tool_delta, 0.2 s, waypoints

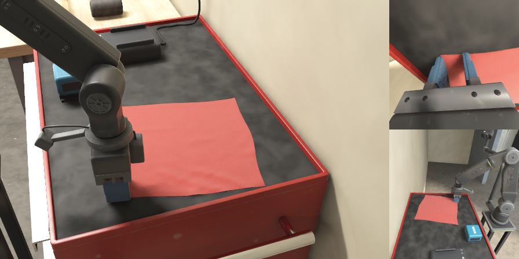R -129 520 502, 0 100 0, -14 0 99, 32. Camera 1493, 0 63 78, 100 1 0

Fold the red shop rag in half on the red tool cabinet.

R500501503
